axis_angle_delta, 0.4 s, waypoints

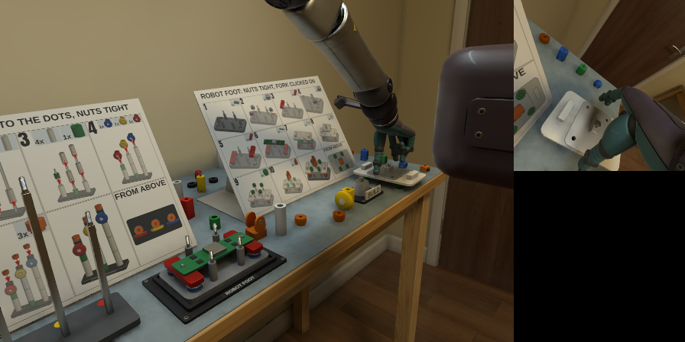R 456 -421 47, 0 -4 -100, 0 -100 4, 96, tips 15 -12 123, 24 106 124, 6 106 125, -10 40 66, -21 39 60. Base. Camera 54 396 329, 71 -63 -31, -68 -73 -6

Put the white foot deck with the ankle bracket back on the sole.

position: 0.0 0.2 -2.7; thumb: 0.1 0.0 0.0; index: 0.0 0.0 0.0; middle: 0.0 0.0 0.0; ring: 0.0 0.0 0.0; little: 0.0 0.0 0.0
base: 0.0 0.0 0.0
